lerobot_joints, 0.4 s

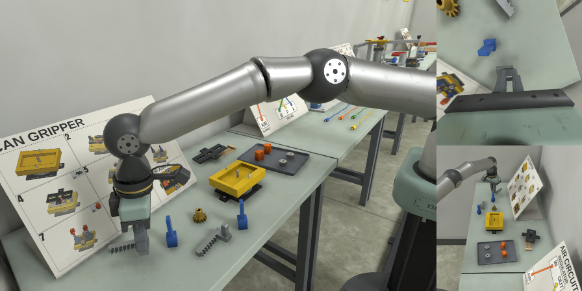R joints 42 68 20 38 -20 70 5, 643 -436 859, 8 -5 -100, 56 83 0, 11. Torso joints 477. Camera 804 -42 1229, -65 -64 -41, -67 73 -8
{"j1.pos": 42.4, "j2.pos": 68.2, "j3.pos": 20.4, "j4.pos": 38.2, "j5.pos": -19.8, "j6.pos": 70.1, "j7.pos": 4.5, "grip.pos": 10, "t1.pos": 477.3}

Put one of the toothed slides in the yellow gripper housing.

{"j1.pos": 47.2, "j2.pos": 53.3, "j3.pos": 17.1, "j4.pos": 54.8, "j5.pos": -14.8, "j6.pos": 71.0, "j7.pos": 39.1, "grip.pos": 0, "t1.pos": 477.0}
